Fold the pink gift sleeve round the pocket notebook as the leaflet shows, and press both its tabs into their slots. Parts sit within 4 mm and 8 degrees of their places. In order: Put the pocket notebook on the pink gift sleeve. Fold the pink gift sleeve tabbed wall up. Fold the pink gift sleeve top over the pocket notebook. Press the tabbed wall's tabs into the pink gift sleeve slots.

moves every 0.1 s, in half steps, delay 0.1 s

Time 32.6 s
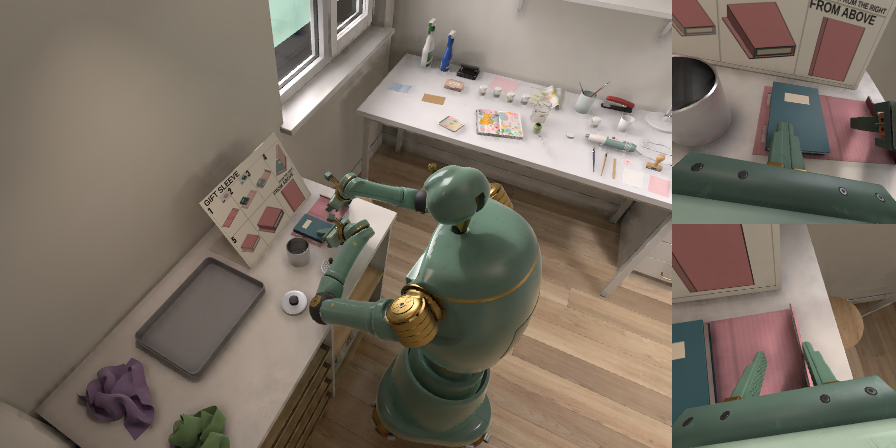C549 R490792533465585540546479586050e577770518 L479788493431557545555500584000e489767403

R518484539489498506500
R529464548481500509500
R530452544478500509500
R518468528486500506500
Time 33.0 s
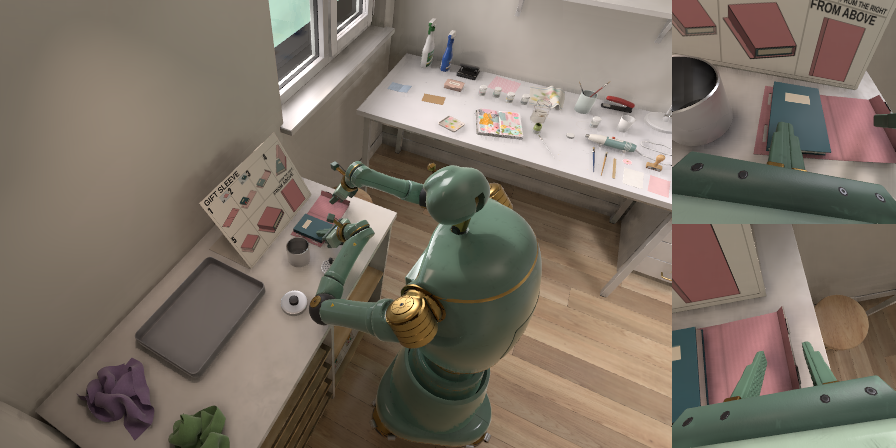C549 R496785542459586529546492588050e584768524 L478788493431557545555500584000e489767402

R506490511
hold
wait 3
R496504502
hold
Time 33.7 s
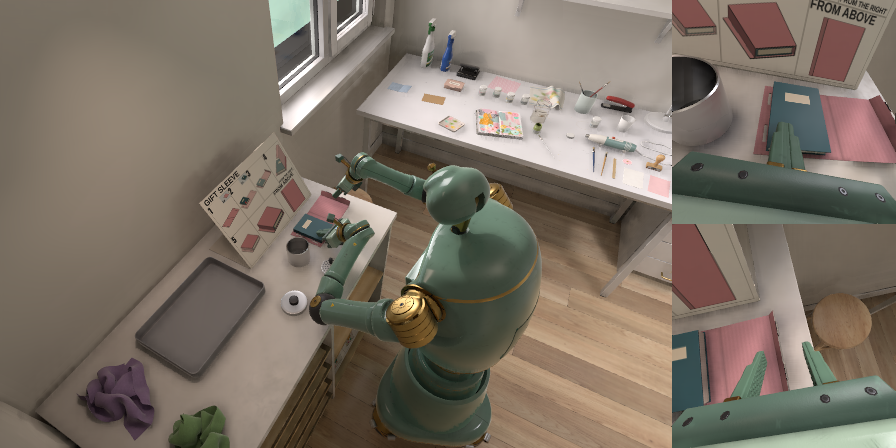C549 R497784543458587528547494588050e585767525 L479788493431557545555500584000e489767402

hold
hold
R504506531497498503540
R511510562495498506540
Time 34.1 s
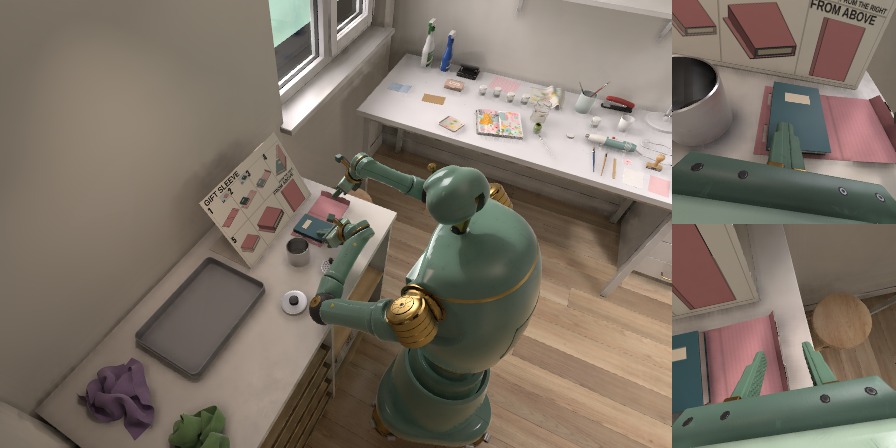C549 R497784545457586527546495588055e586767526 L479788493431557545555500584000e489767403

R513510575495500506540
R513510569495500506524e520496511
R511514553500500508500
R511522535505500510500
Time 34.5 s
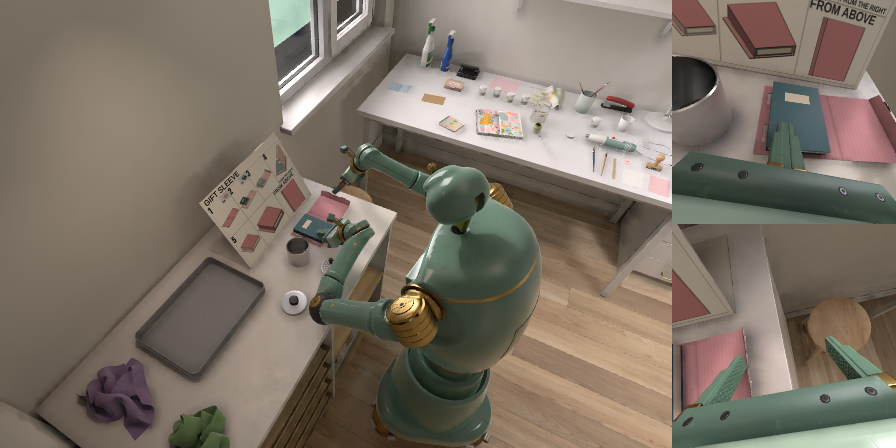C549 R500786559453585524546500589110e591766528 L479788493431557545555500584000e489767402

R508538515506500511500
R499548499506500511500
R490536485
R485514475499500504500
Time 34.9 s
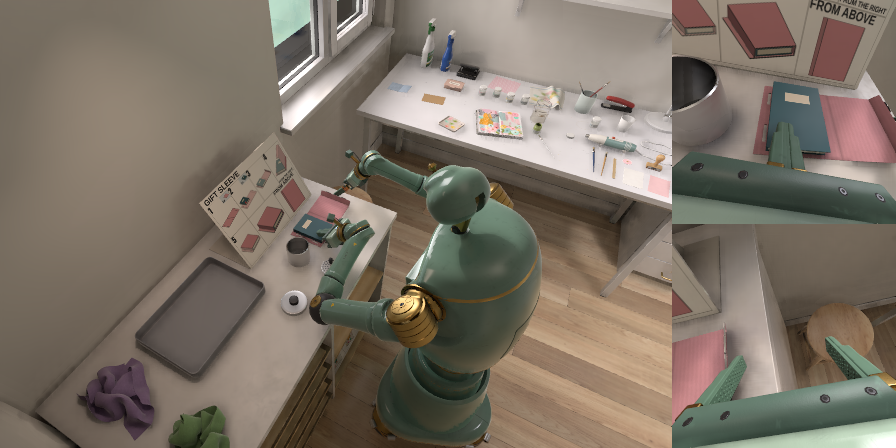C549 R501794559447580527546500589110e596771526 L479788493431557545555500584000e489767402

R485496478488500508500
R490488485478500509500
R490480488469500507500
R487476482466498501500
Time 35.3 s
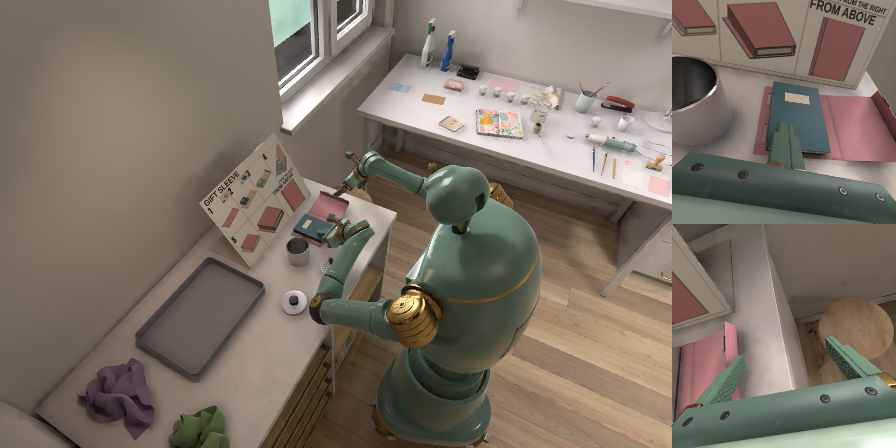C549 R499792556443580518546513588110e596771526 L479788493431557545555500584000e489767402

R482468472466496498500
R477460463472496498500
R474454454483496498500
R473452453e467486497
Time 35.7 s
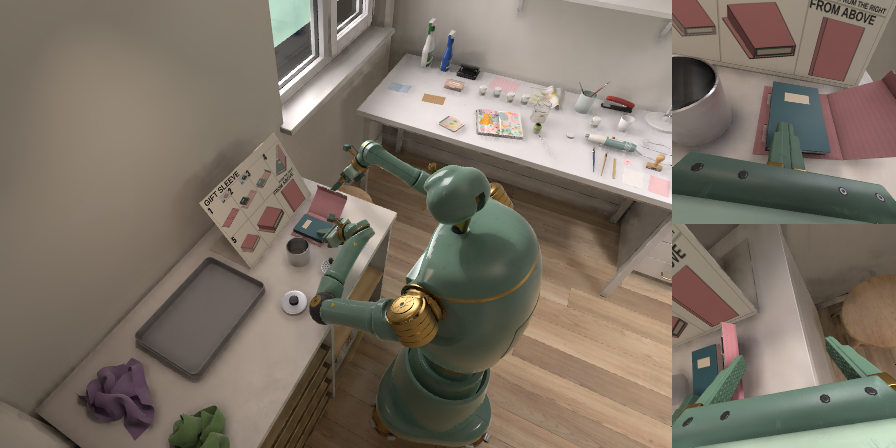C549 R496783550442582499544532584109e591766528 L479788493431557545555500584000e489767403

R471456452
R470462450
R471472449499500499500
R473486453498500496500
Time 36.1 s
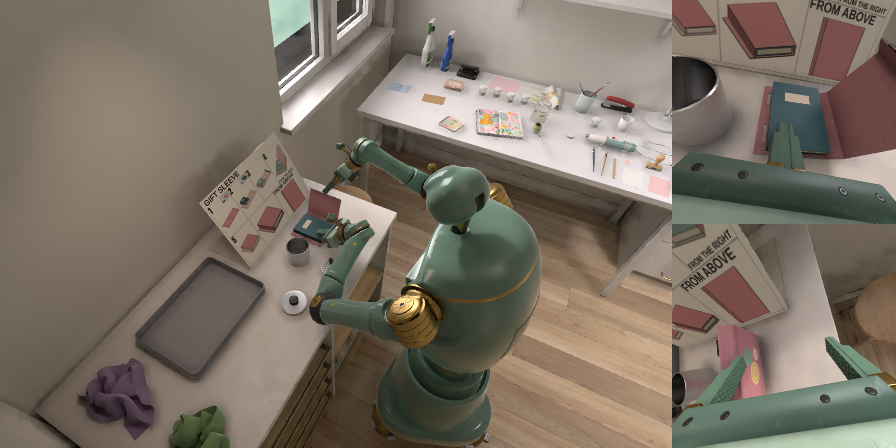C549 R490774539443582497543533584110e584763528 L479788493431557545555500584000e489767402

R480496471
hold
hold
hold
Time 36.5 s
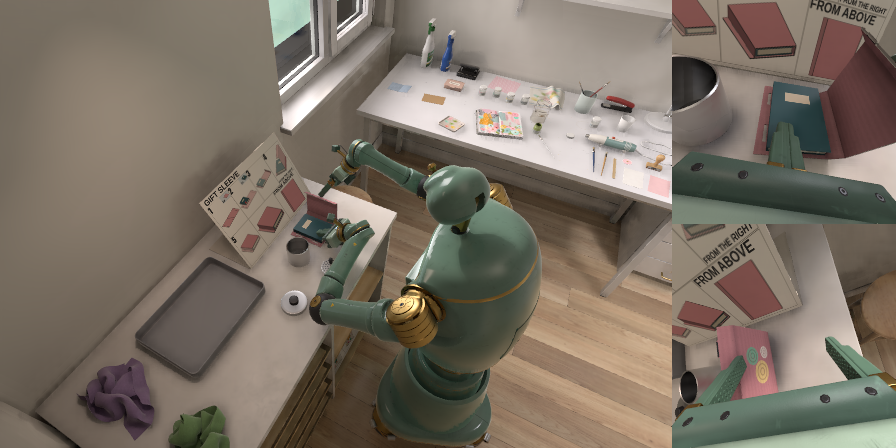C549 R487773534444583497544532584110e580762527 L479788493431557545555500584000e489767402

R496504496500500503500 L500532500
R494510492502502504500 L500534500
R496524496506502500500
R500542500511500494500
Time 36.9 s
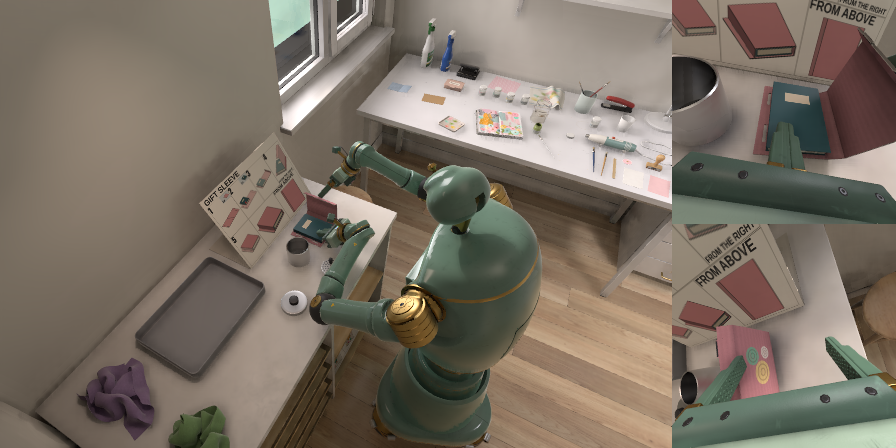C549 R487775533443582499544531584110e581764526 L479788493431557545555500584000e489767403

R507558501521500489500
R514564499528500485500
R513564498533500482500e502522483 L499534499
R507554498532500483500e494518480
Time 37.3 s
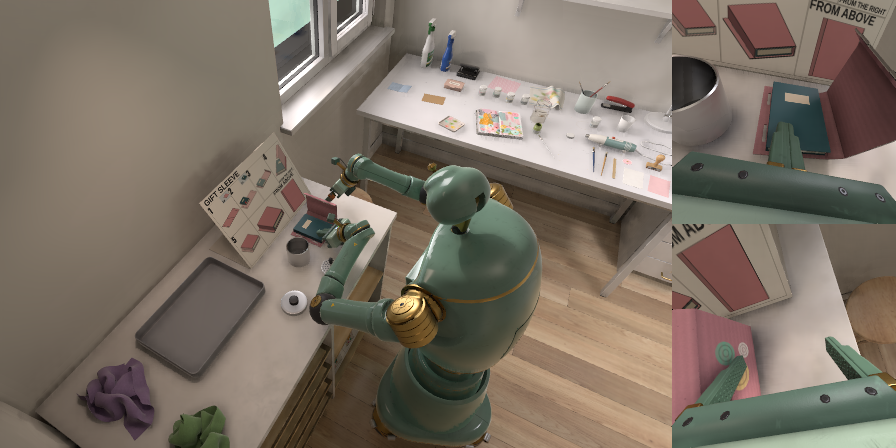C549 R489787533452586515546510588110e582768523 L479788493431557545555500584000e489767402

R498532496521500489500
R495512493
R493502490
R491500489
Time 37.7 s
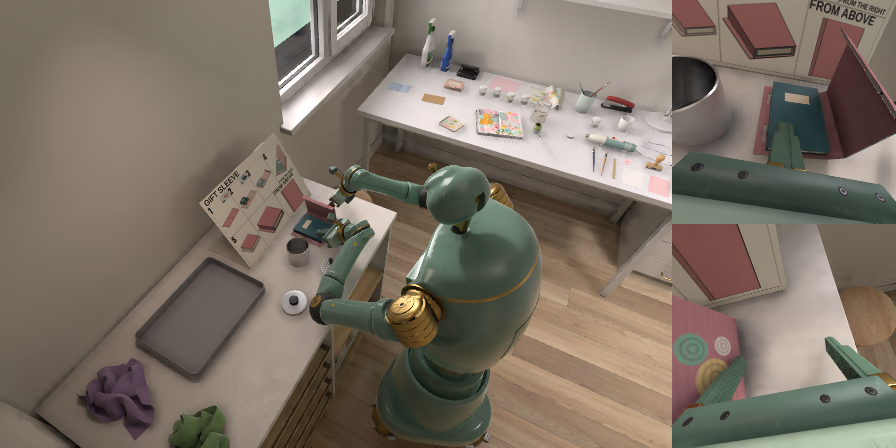C549 R490790532456586524547500588109e581769521 L479788493431557545555500584000e489767402

R490502488499498499500
R491504486
R491508486
R489510485
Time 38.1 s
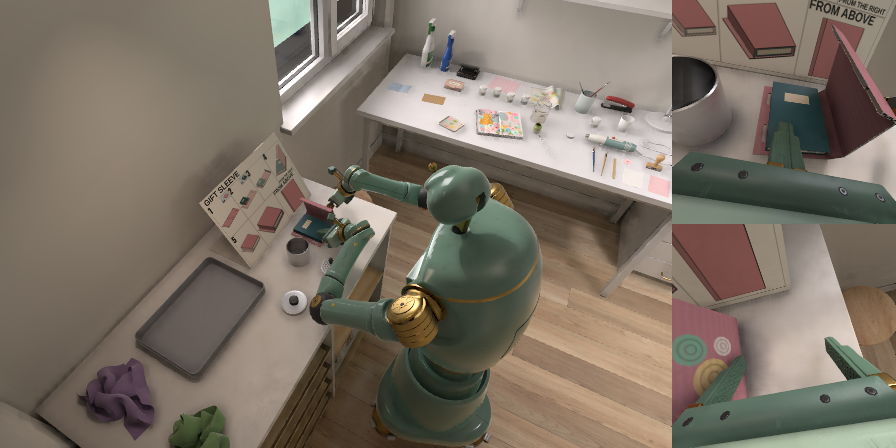C549 R489789530455586523547501588109e580769521 L479788493431557545555500584000e489767402

R488510483499498499500
R488512483
R491512489
R494508497
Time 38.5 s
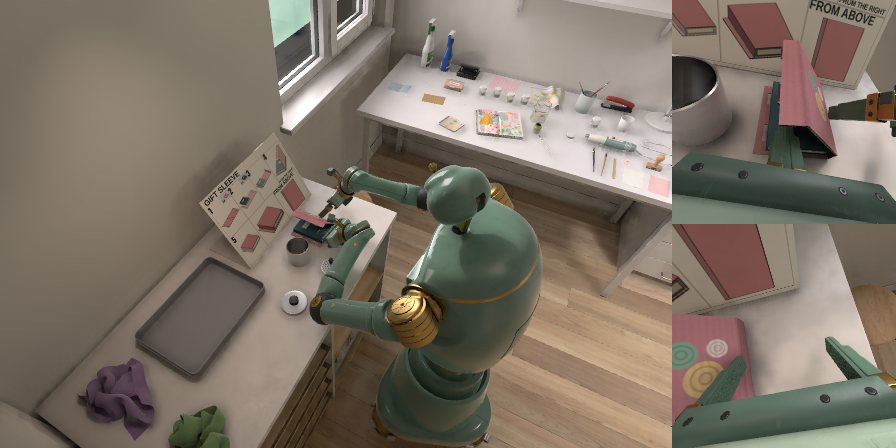C549 R487789527454586522547502588110e579769520 L479788493431557545555499584000e489767402

R497486509499500499500
R495460514496500499500
R482432505493500496500
R470422488490498490500
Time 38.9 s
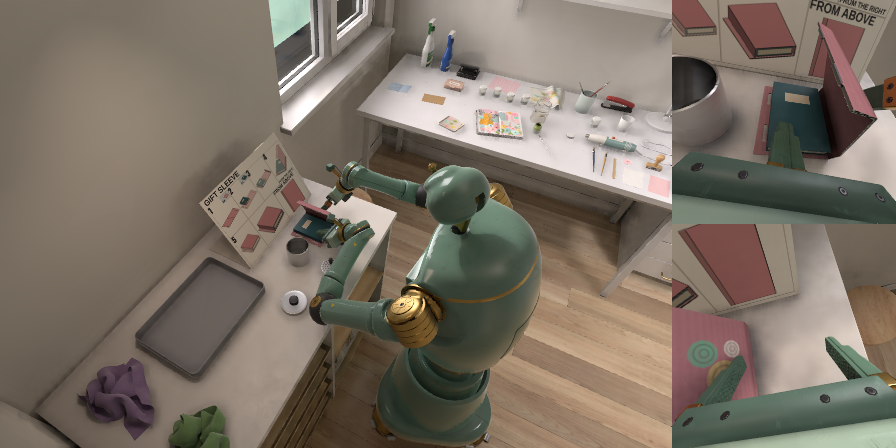C549 R486781528455587519546505588110e575764521 L479788493431557545555500584000e489767402

R466438469490498485500
R467464453488498483500
R470488450491500486500
R473502456493500490500e461486469
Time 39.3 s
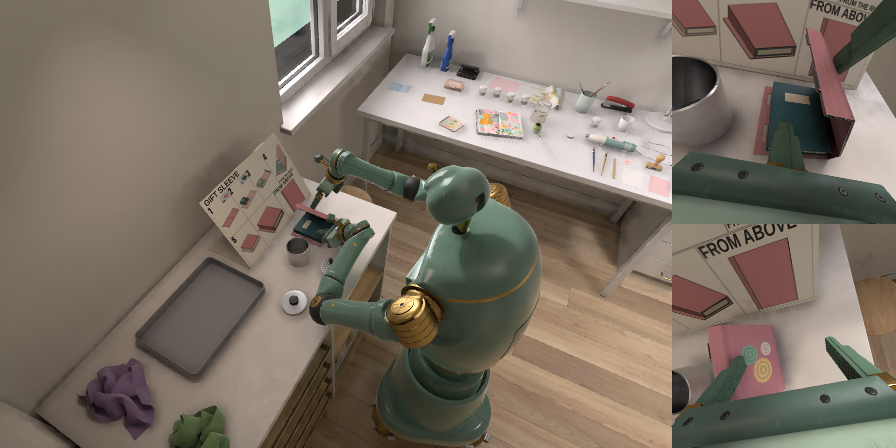C549 R480771520463592512546507589110e565756519 L479788493431557545555500584000e489767402

R476506461497500494500
R477506465
R486504479
hold
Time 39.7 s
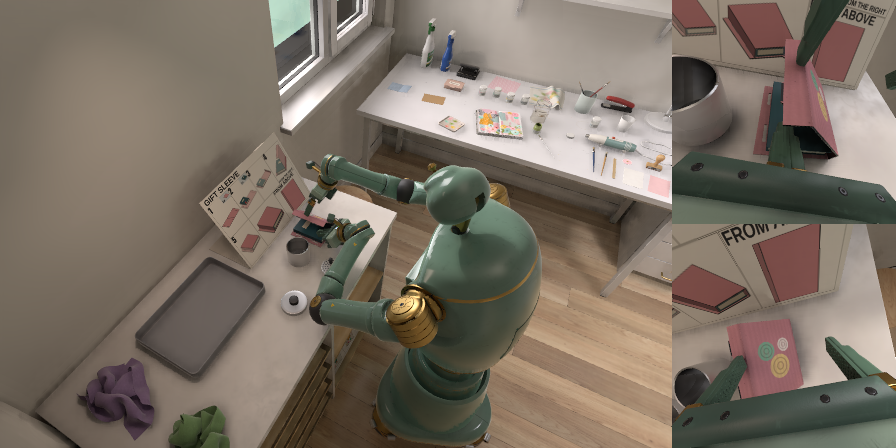C549 R475772512467594510546507588110e558753513 L479788493431557545555500584000e489767402

hold
R497504503
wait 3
R496504504
hold
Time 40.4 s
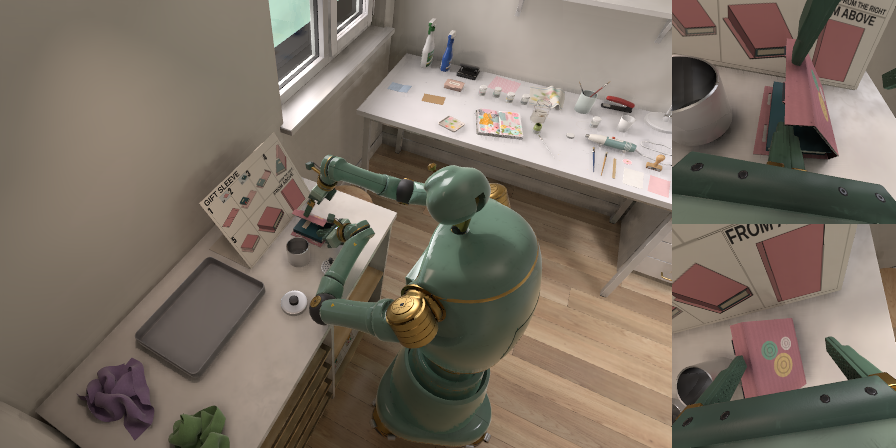C549 R475772512466594510546507588110e558753513 L479788493431557545555500584000e489767402

hold
hold
R497506500499500499500 L499524499
R497510497 L499512499
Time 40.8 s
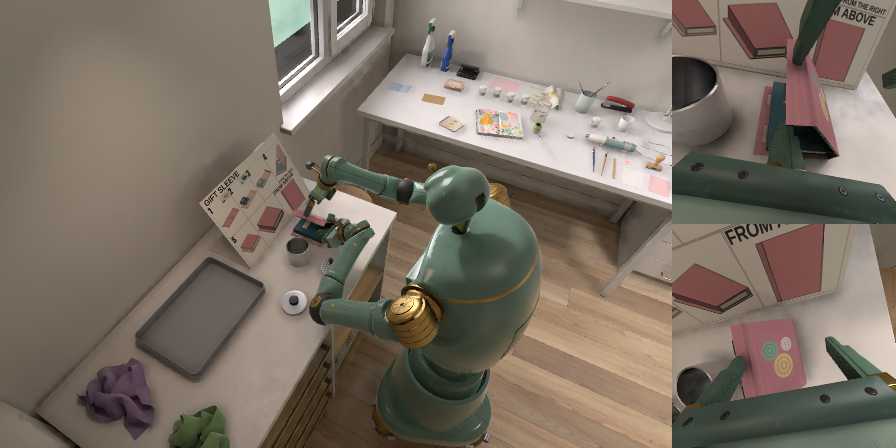C549 R475772512466594510546507588110e558753513 L479788493431557545555500584000e489767402

R495516493 L500500500
R494520489499500501500 L506486497
R491528483 L535474480
R491536481496500502500 L559466462
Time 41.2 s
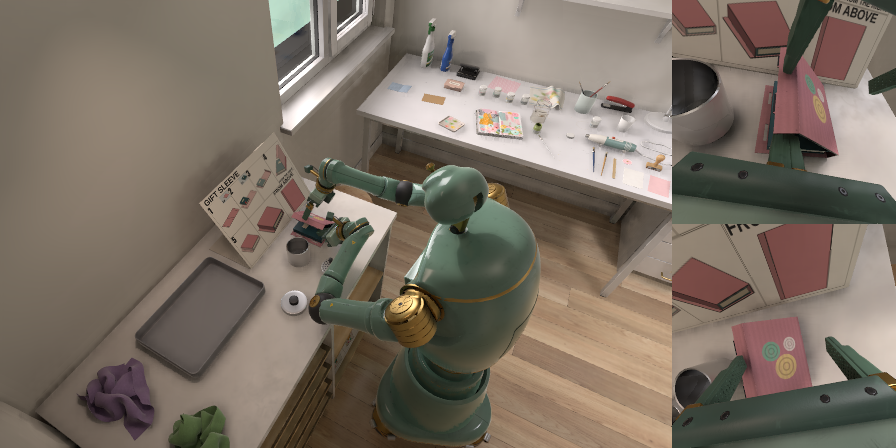C549 R474775510466594508546509588110e558755512 L479786492433560544555500584000e489767403

R492544479496500502500 L547452459
R492548482496500502500 L518440462
R494548486496500502500 L491454451
R498542490 L474476437
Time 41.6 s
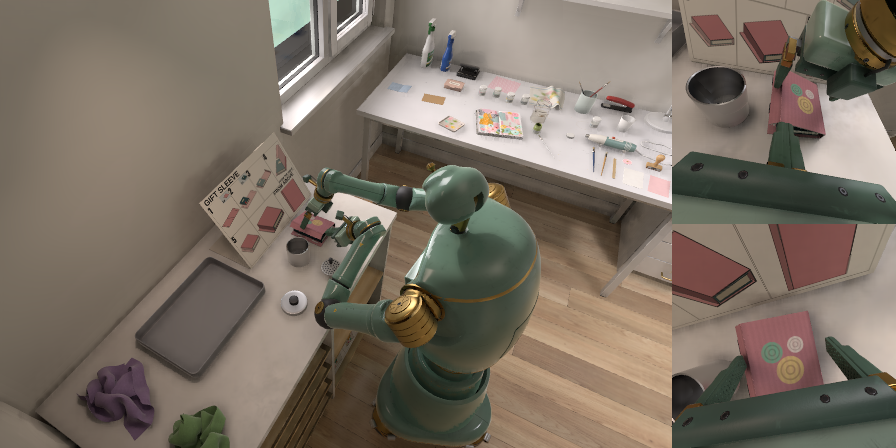C549 R471786506465593504546513588110e559759509 L487775482433560544555500583000e492773400

R500532494499500501500 L466492433
R500520497 L471496443
R501510499 L482498467
R501504499
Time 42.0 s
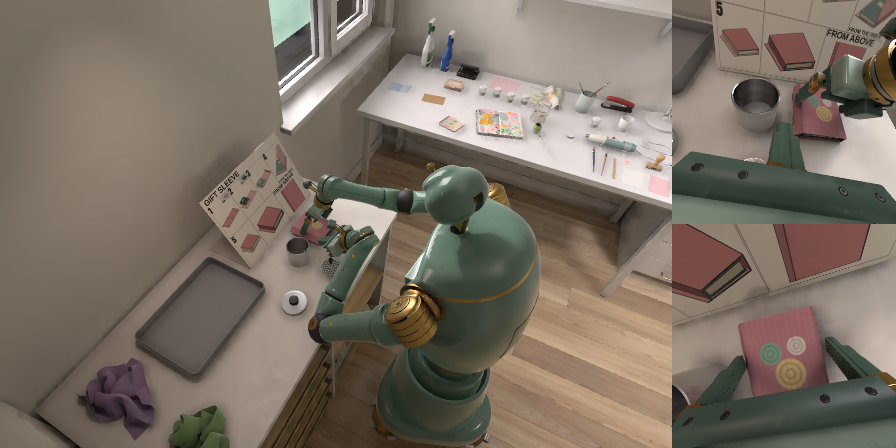C549 R471790505464593504546514588110e560762508 L481774470433560544555500584000e488774389

hold
L501500499
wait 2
L500502500
R504498498
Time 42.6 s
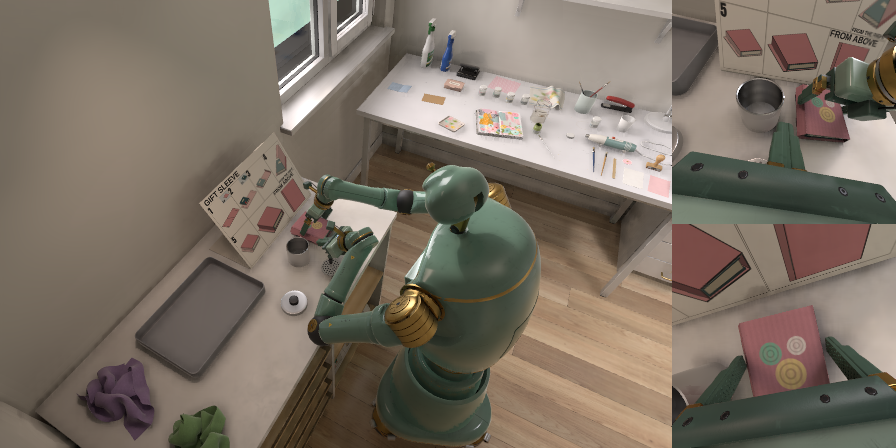C549 R471790505464593504546514588110e560762508 L480774470433560544555500584000e488774389

R506496497
R503498497 L501500499
hold
hold
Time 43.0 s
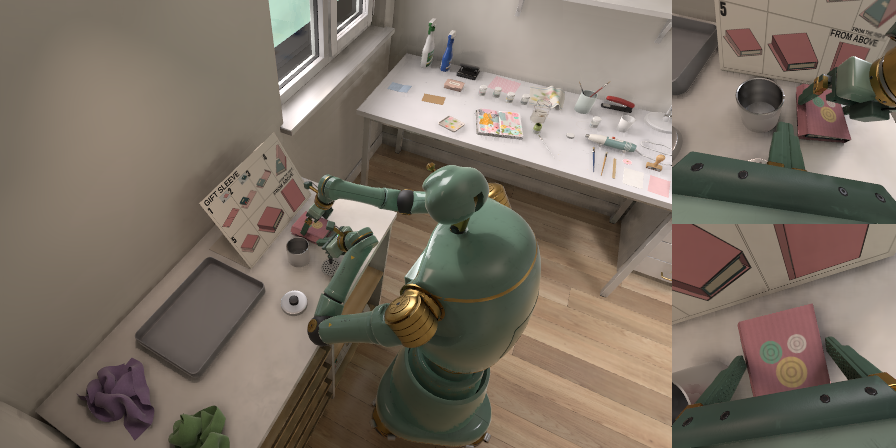C549 R472790504464593504546514588110e560762508 L480774470433560544555500584000e488774389

L503500511501500501500
L507500525504500504500
R500502500503500500500 L511500538505500507500
R500504500504500498500 L513504545505500507500e503486535
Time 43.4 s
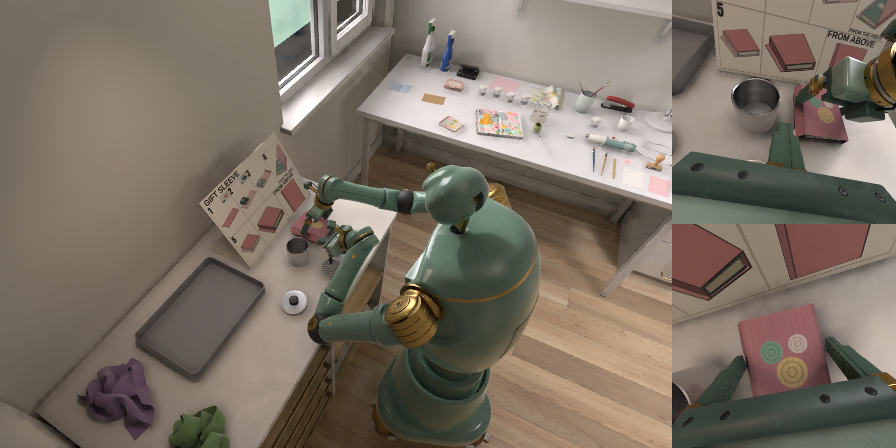C549 R472790504464593504546514588110e560762508 L481774473432558544555500584000e488773391

R501504499506500497500 L509514558506500508500e499480540
R501504499507498498500 L501526564507500510500
R500508500511498497500 L491536551507500510500
R500512500514500494500 L484544532505500507500
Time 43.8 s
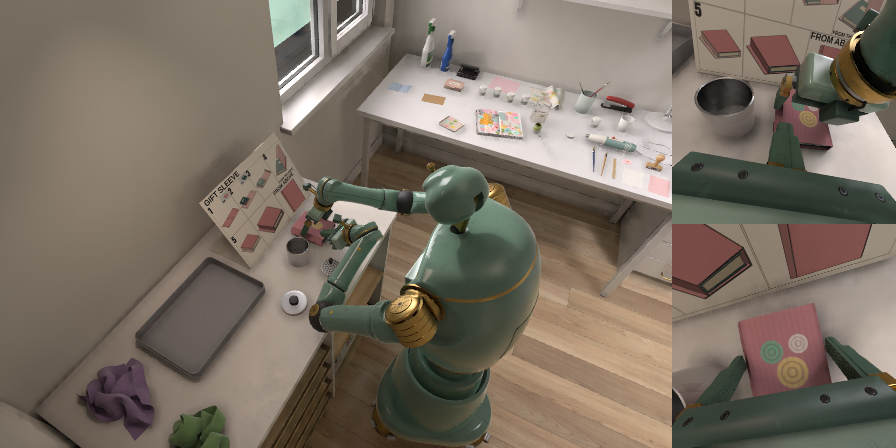C549 R472791504466594508545509589110e559762507 L482778486428551546554500584000e489769400

R500510497512500492500 L488542516
R500508497508500494500 L496534507
L500522503
R501504499 L500514500
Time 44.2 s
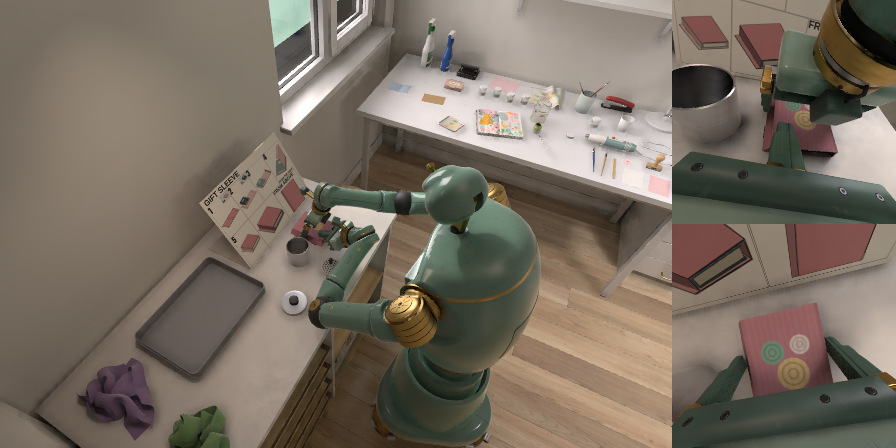C549 R471793504470594515546500589110e557761506 L480786490427549547554500584000e489769400

hold
hold
hold
R501502499500500500492 L500502500
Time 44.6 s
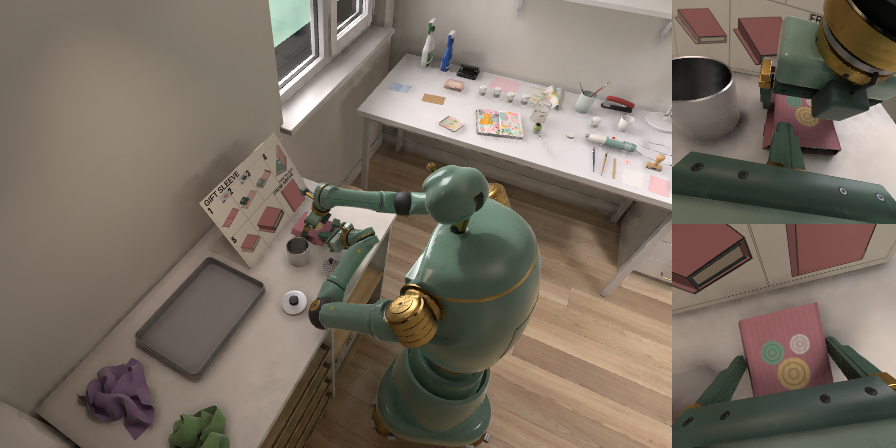C549 R471793504470594515546500589110e557761506 L480787490427549547554500584000e489769400

L500504500
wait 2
R500504500500500500492
L501506499
hold
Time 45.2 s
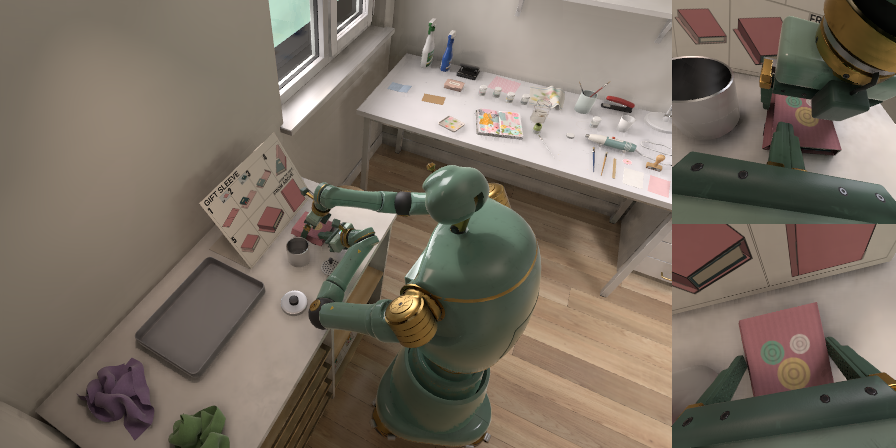C549 R471793504469594515546500589108e557761506 L480787490427549547554500584000e489769400

hold
hold
R500502500501500499514
R500500500 L500504500
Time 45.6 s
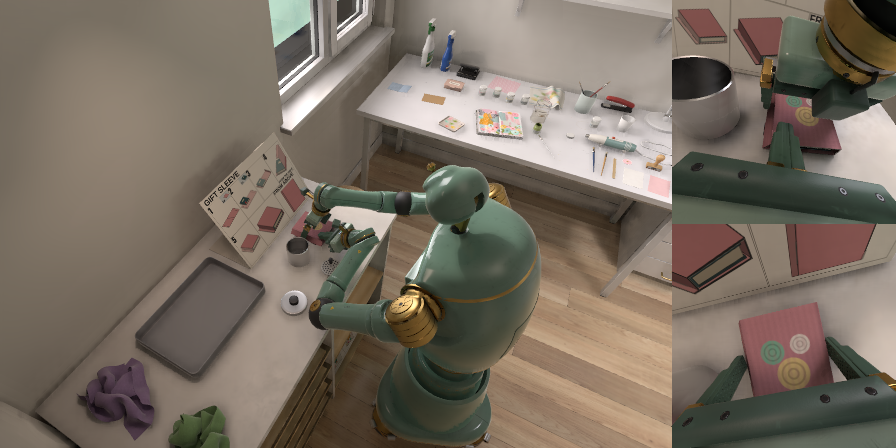C549 R471793504470594515546500589110e557761506 L480787490427548547554500584000e489769399

R500500500500500500500 L500500500
R500498500499500501500 L500498500
R500496500496500502500 L500494500
R500494500493500505500 L500490500
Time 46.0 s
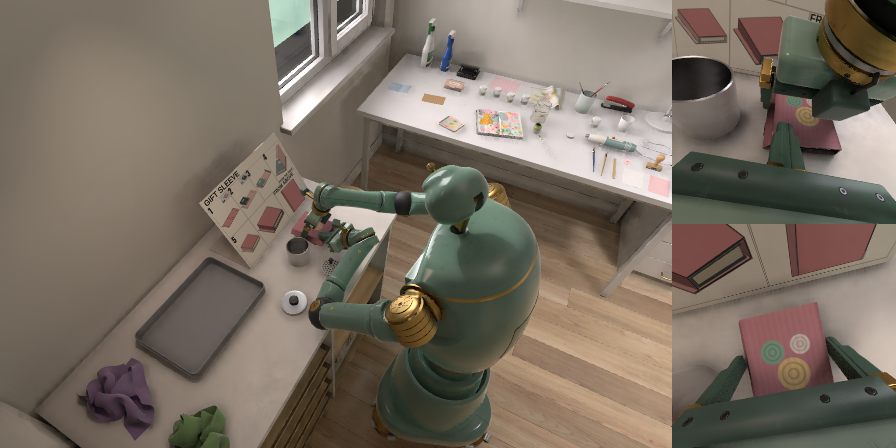C549 R471793504469594514546502589110e557761506 L480787490427549547554500584000e489769400

R501494499493500505500 L501488501
R501496499494500503500 L503492500
L501496499
hold
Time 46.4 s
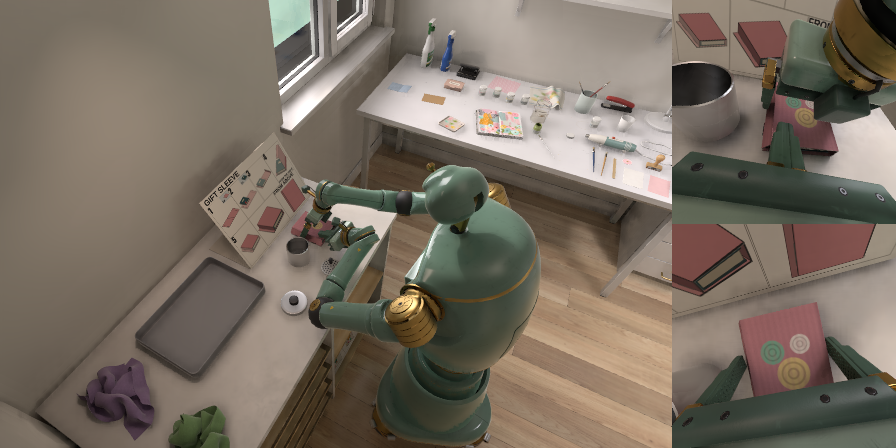C549 R471792504467594510546506589110e558762507 L480786490427549547554500584000e489769400

L500498500
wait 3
R501500501500500500494
hold
R501500501
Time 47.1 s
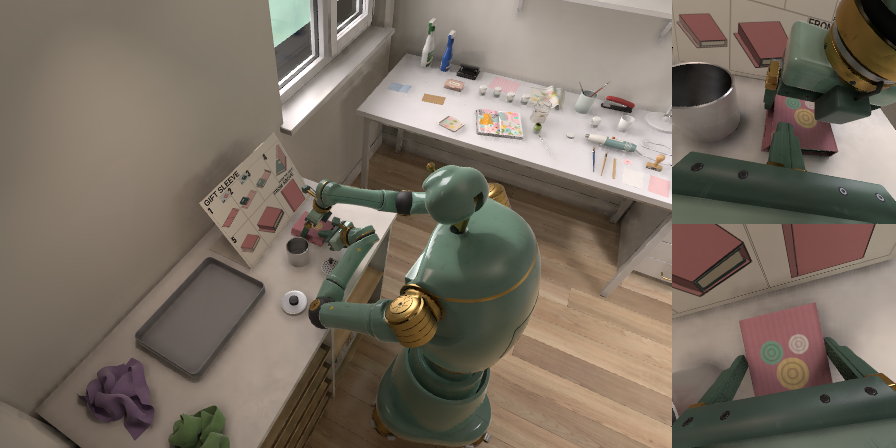C549 R471792504467594510546506589104e559762507 L480785490427549547554500584000e489769400

R501500501 L501500499
R501502501504500498500 L501504499
R501504501508500497500 L500506500
R500506500508500497500 L500506500
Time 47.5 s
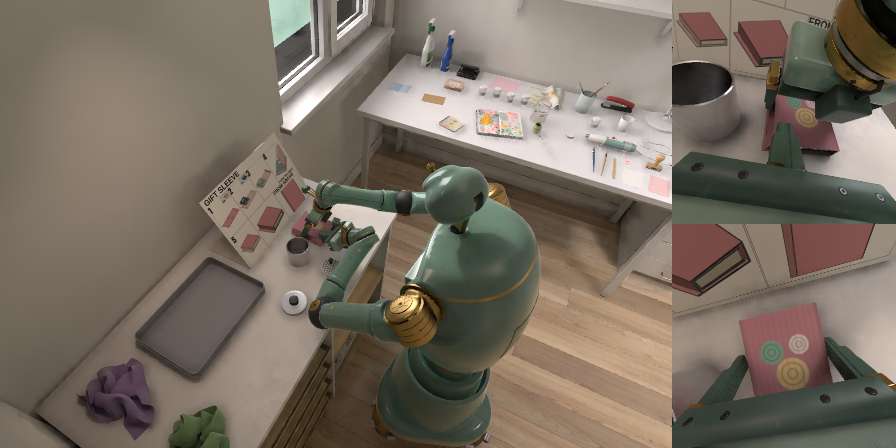C549 R471793504468594513546504589105e558761507 L480786490427549547554500584000e489769400

R501506501507500495500 L500506500
R501506501 L500506500
hold
hold
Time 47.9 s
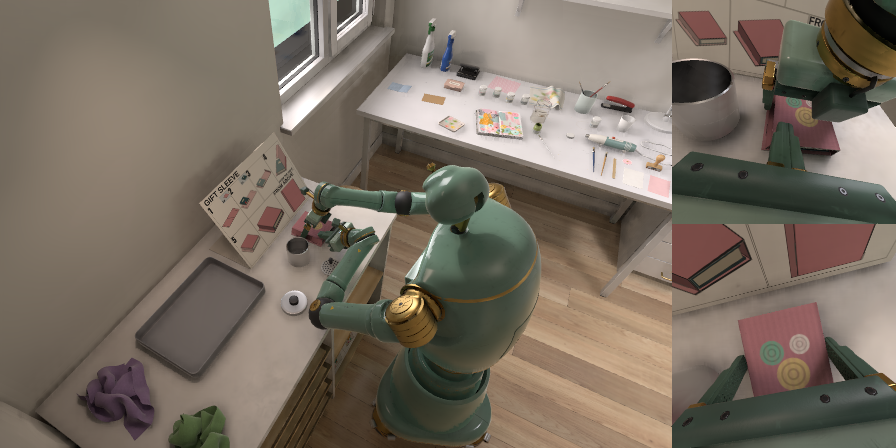C549 R471793504469594514546501589105e558761506 L480787490427549547554500584000e489769400

R501502501504500498492
hold
R503502503501500499492
hold
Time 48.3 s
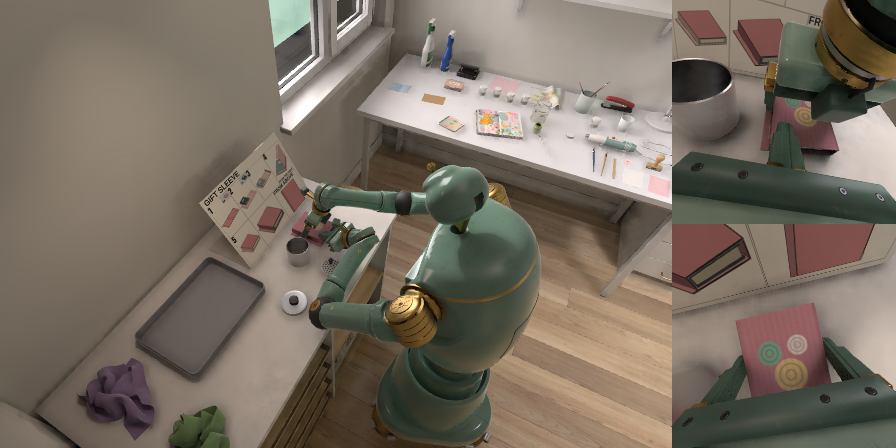C549 R472793504469594516546500589100e558761506 L480787490427549547554500584000e489769400

L501504499
L501506499
R501500501
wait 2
R501500501497500500514
R500498500
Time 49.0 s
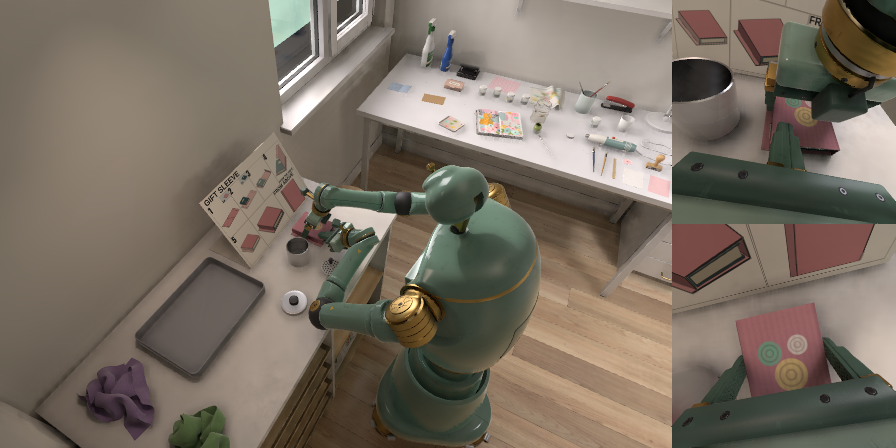C549 R472793504470594516546499589099e557761506 L480787490427549548554499584000e489769400

R500486500
R501468499500500500500
R509450505502500504500 L500498500
R519436512503500508500 L501488499
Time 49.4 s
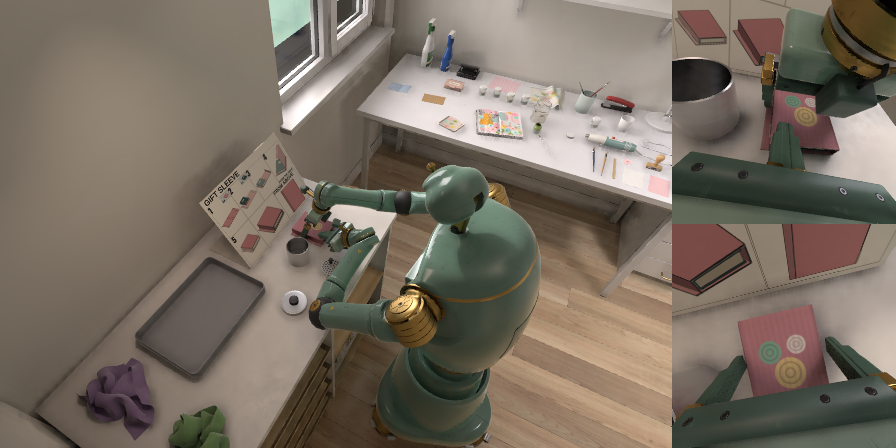C549 R472789504469594516546500589110e557760507 L480787490427549547554500584000e489769400

R535426524506500511500e522502529 L510470495499500499500
R546422529508500515500e533506536 L519454488498500496500
R545436528506500514500e532504533 L533442479495500493500
R533456520505500510500 L537440466493500490500
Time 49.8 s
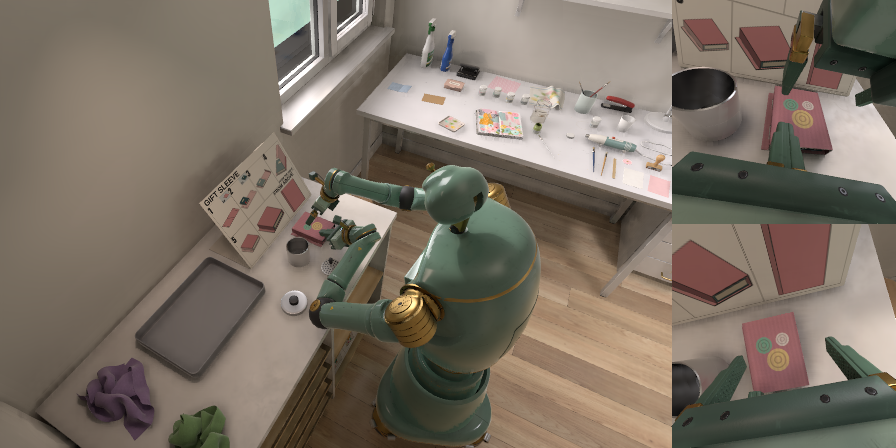C549 R480773509460589520546500589110e564760514 L483780488428551547554499584000e490770401

R516478509504500504500 L516454444493500490500
L490472425494500492500
R500498497 L479484429495498493500e494518454
R501498499 L482490445497498494500
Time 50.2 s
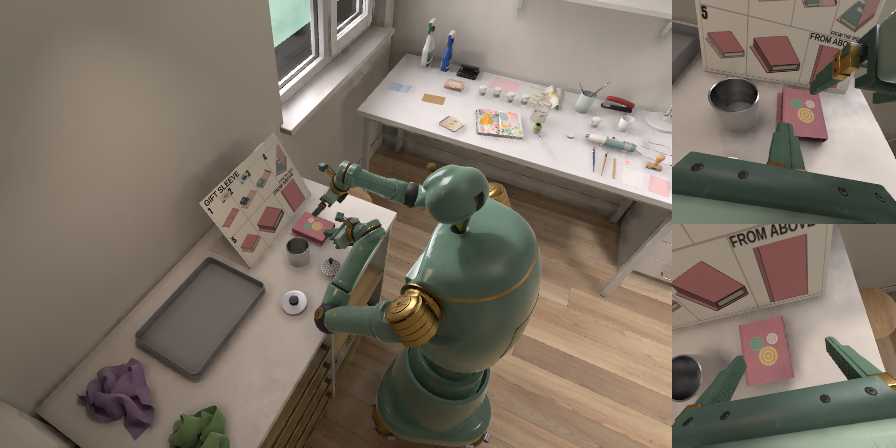C549 R483769511457588522546499589110e565760516 L485771475432558545555499584000e492775394

L490494472
L497498489
hold
hold
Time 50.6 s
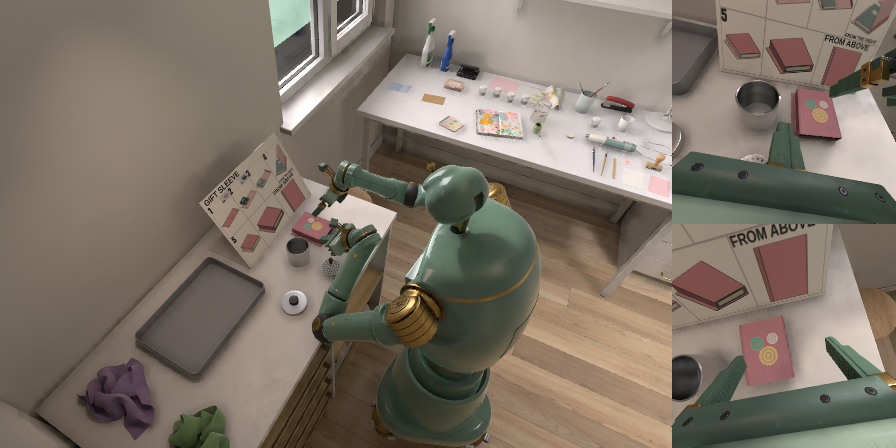C549 R483769512458588522546499589110e565760516 L483770470433560544555499584000e492776392

L500494500499500501540
L500486500500500500540
L500476500500500500540
L501470499500500500539
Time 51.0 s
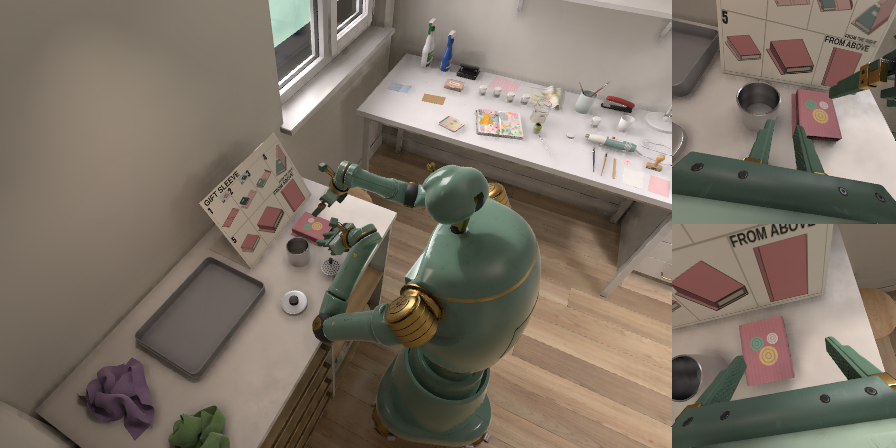C549 R483769511458588522546499589110e565760516 L483768470433560544554499584052e492776393

L501472499
L500480500
L500490500
hold
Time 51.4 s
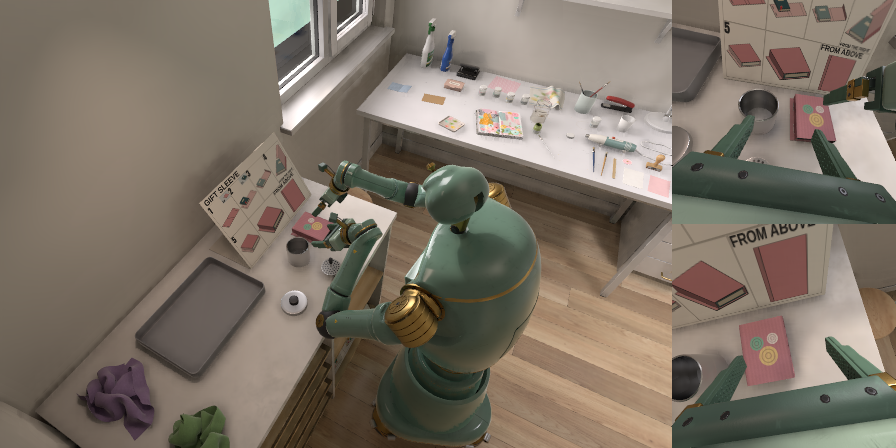C549 R483769511458588522546499589110e565760516 L483763470433560544555499584079e494776396

hold
hold
hold
hold
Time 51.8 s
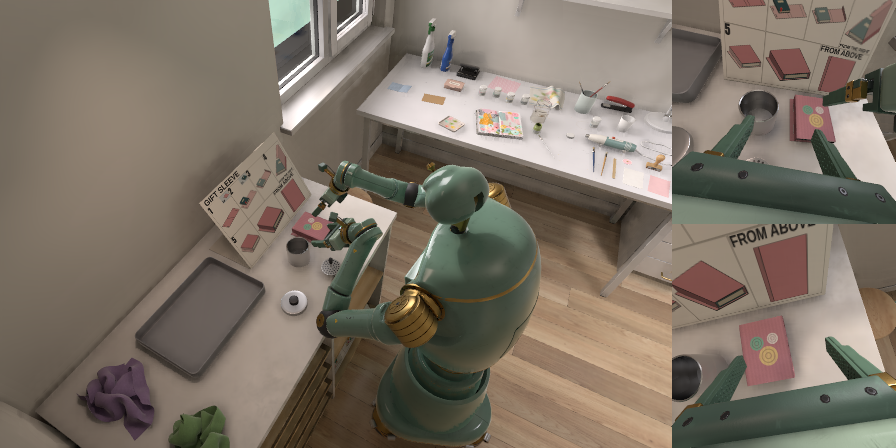C549 R483769511458588522546499589110e565760516 L483763470433560544554500584079e495776396

hold
hold
hold
hold
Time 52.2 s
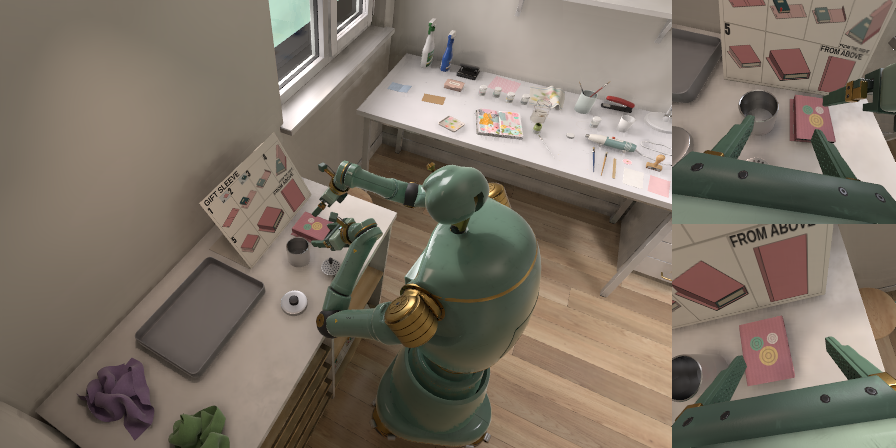C549 R483769511458588522546499589110e565760516 L483763470433560544554500584079e494776396

done
